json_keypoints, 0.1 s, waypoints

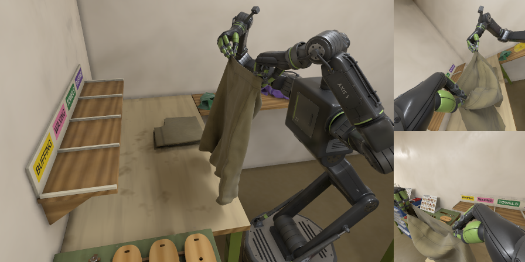R 395 -131 537, 6 74 -67, 95 16 26, 0, tips 14 39 126, 24 48 125, 7 52 128, -10 43 56, -22 42 51. L 396 176 537, 17 -33 -93, -44 82 -37, 0, tips 14 -42 124, 24 -47 125, 6 -49 125, -10 -43 56, -22 -42 51. Base. Camera 753 910 844, -18 -84 -52, -98 20 1
{"right": {"points": [388.1, -219.2, 617.2, 385.6, -132.3, 533.9, 404.6, -129.0, 539.2], "thumb": [14.5, 38.7, 125.5], "index": [24.1, 48.5, 125.2], "middle": [7.3, 52.1, 127.8], "ring": [-10.1, 43.4, 55.6], "little": [-21.8, 41.5, 50.9]}, "left": {"points": [375.6, 215.0, 648.1, 391.8, 183.9, 532.9, 400.5, 167.5, 540.3], "thumb": [14.4, -42.0, 124.4], "index": [24.3, -47.5, 124.8], "middle": [6.2, -48.8, 125.2], "ring": [-10.0, -43.3, 55.8], "little": [-22.0, -41.9, 50.7]}, "base": [0.0, 0.0, 0.000]}

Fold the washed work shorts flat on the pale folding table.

{"right": {"points": [336.1, -222.9, 613.1, 333.4, -136.8, 528.9, 352.8, -133.5, 534.1], "thumb": [20.1, 81.9, 101.2], "index": [17.3, 29.9, 115.2], "middle": [3.0, 28.1, 112.3], "ring": [-10.0, 43.0, 55.7], "little": [-21.3, 40.8, 51.9]}, "left": {"points": [323.3, 214.9, 643.0, 340.6, 184.1, 527.9, 349.8, 168.0, 535.3], "thumb": [20.6, -81.4, 101.5], "index": [16.1, -28.2, 115.0], "middle": [4.0, -30.1, 113.2], "ring": [-10.2, -43.5, 55.7], "little": [-21.4, -41.2, 51.1]}, "base": [0.8, -0.3, 0.000]}
